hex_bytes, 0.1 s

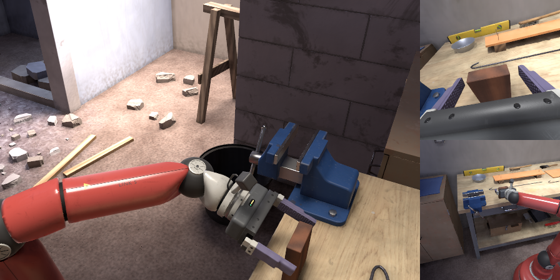R 161 565 504, 84 31 -45, -47 0 -88, 110. Camera 1518, 0 56 83, 100 -1 0

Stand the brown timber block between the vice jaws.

7FE8048028008008005D4
